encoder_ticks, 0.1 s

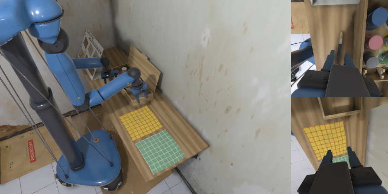R joints -6 -3 110 0 -96 -91, 442 -177 993, 21 2 -98, 97 12 21, 50. L joints -12 -17 102 -11 -88 97, 308 210 876, 2 20 -98, 99 -10 0, 33. Torso joints 845. Base. Camera 117 -1011 1900, 27 65 -71, 92 -39 -1
1982,2014,3303,2049,955,1008,50,1910,1855,3212,1919,1051,3151,33,845,0,0,2048

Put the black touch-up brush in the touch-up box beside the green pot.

1982,2014,3303,2049,955,1008,50,1911,1853,3214,1920,1052,3152,33,845,0,0,2048
